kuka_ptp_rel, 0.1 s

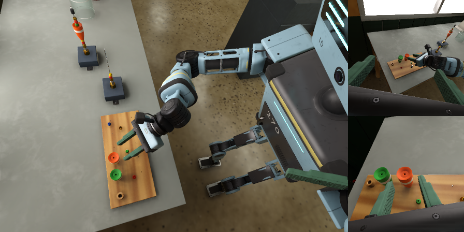R joints 92 26 -63 103 -154 73 52, 657 -70 95, 80 21 -57, 25 -97 0, 45. L joints 123 51 -32 130 -94 90 44, 423 177 414, 74 -50 -44, -56 -83 -1, 110. Torso joints 380. Base. Camera 633 117 680, -25 -42 -87, -96 25 15

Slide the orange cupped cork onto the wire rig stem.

L: PTP_REL {A1 -0.05, A2 0.05, A3 0.04, A4 0.00, A5 0.02, A6 -0.03, A7 -0.04}
